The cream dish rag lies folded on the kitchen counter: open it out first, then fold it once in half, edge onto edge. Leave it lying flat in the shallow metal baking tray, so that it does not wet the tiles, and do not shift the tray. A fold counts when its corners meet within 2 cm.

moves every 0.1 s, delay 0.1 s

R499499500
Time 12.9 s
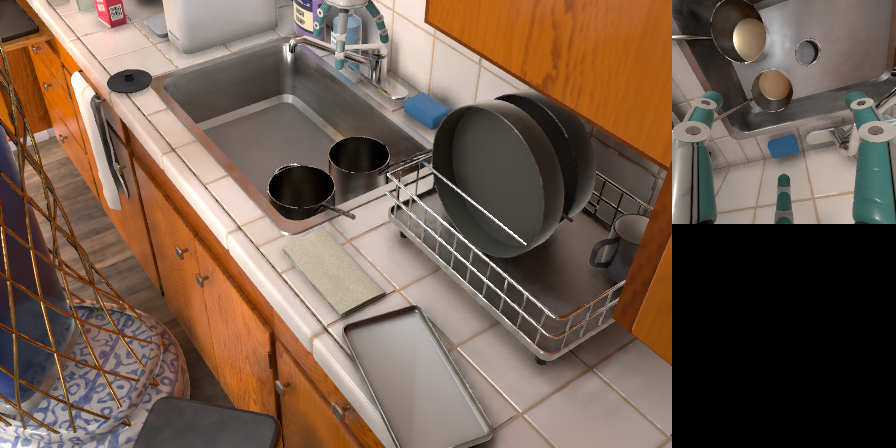C542 R507681593500600500520500598142t500418647i571541647m429541647e446586582

R499500500
R499500500e501499500
Re503495499
Re503494500
Re504492499
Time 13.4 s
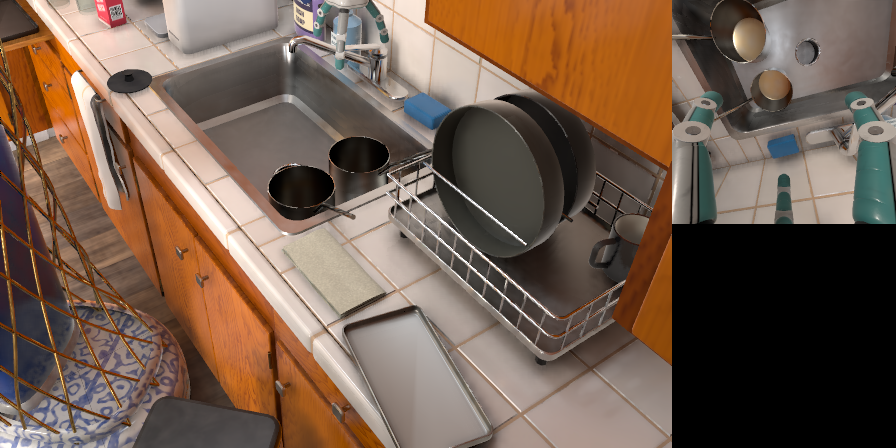C542 R507681593500600500520500598142t500418647i571541647m429541647e447585582

Re505491499
Re506490498
Re504491499
Re504492499
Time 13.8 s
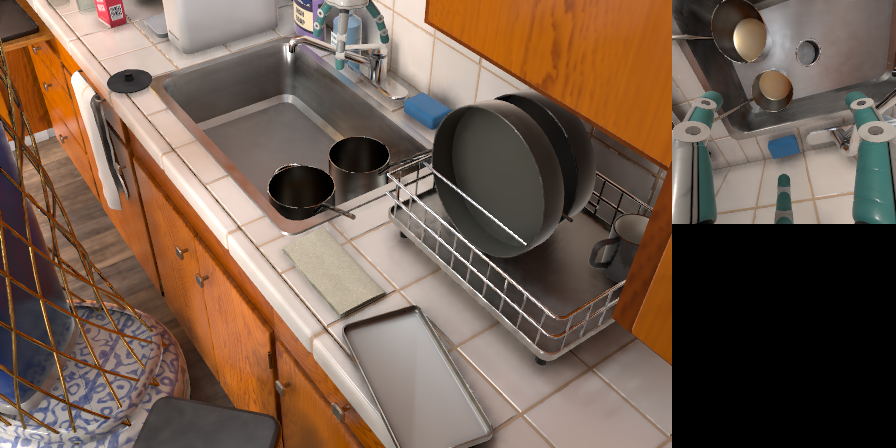C542 R507681593500600500520500598142t500418647i571541647m429541647e448581582

R498498500e503493499
Re502495499
hold
hold
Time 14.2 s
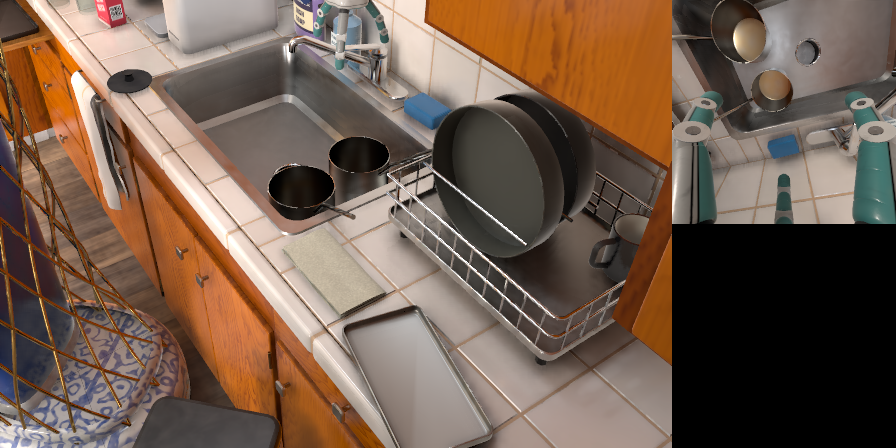C542 R507681593500600500520500598142t500418647i571541647m429541647e449580582

R499498500
hold
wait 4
Re496511501
hold
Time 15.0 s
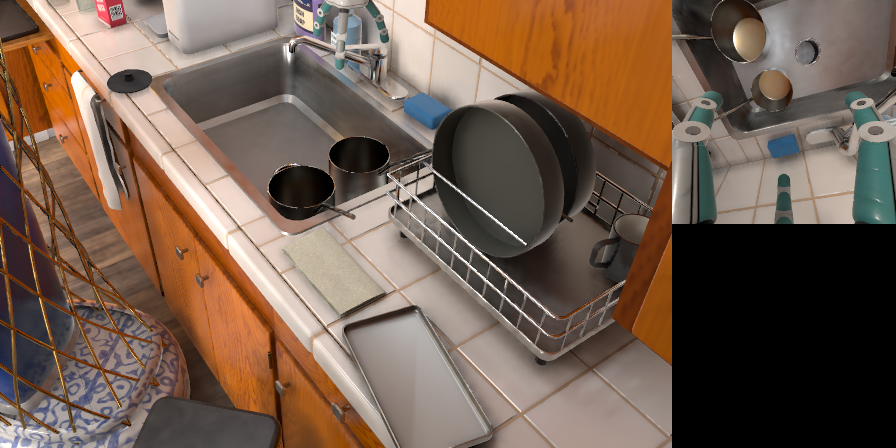C542 R507681593500600500520500598142t500418647i571541647m429541647e449580582

R499500499
hold
hold
hold
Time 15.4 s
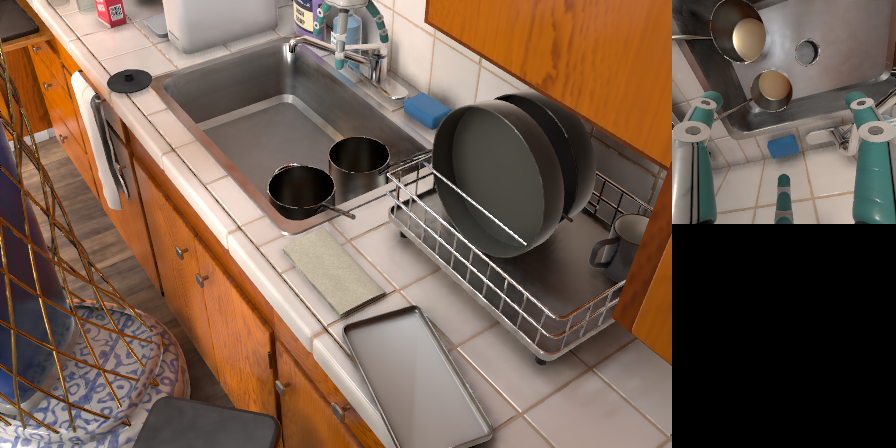C542 R507681593500600500520500598142t500418647i571541647m429541647e448582582

Re490531496
Re488538494
Re488539492
Re492532493
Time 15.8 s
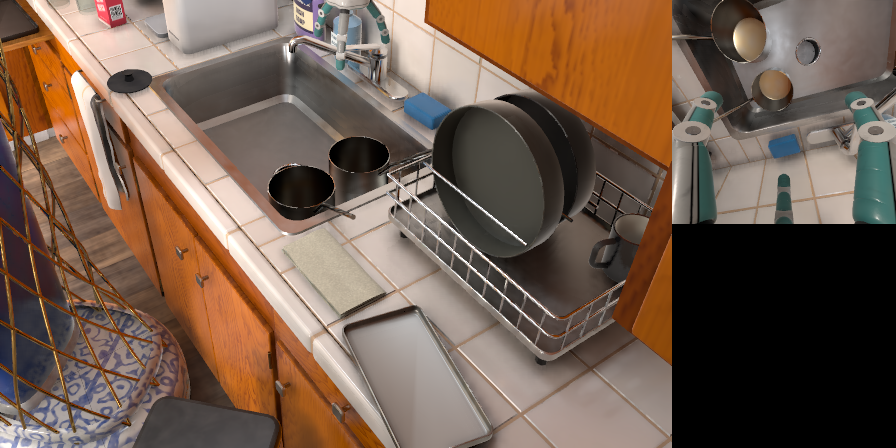C542 R508681592500600500521500598142t500418647i571541647m429541647e446589580

R497500503e495524493
Re498517493
Re499514493
Re500514492
